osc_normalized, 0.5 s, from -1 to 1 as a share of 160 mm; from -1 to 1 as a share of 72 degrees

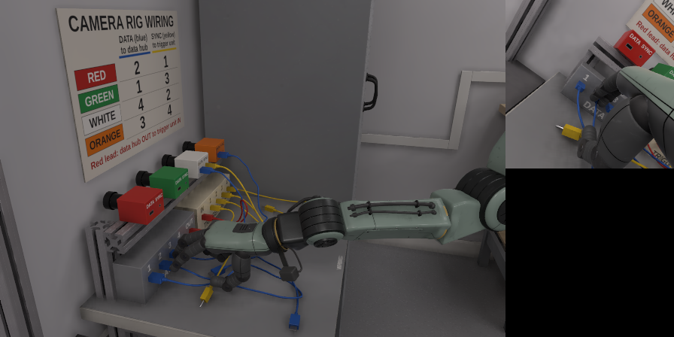R 637 480 30, 42 13 -90, 85 28 44, 63, tips 23 41 128, 27 123 149, 5 125 150, -13 48 78. Camera 197 963 512, 53 -77 -36, -83 -56 0

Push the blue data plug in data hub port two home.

[-0.053, -0.024, 0.014, 0.000, 0.000, 0.000, -0.21, 0.000, 0.000, 0.000, -0.004, -0.055, 0.024, 0.000, 0.000, 0.000, 0.000, 0.000, 0.000]
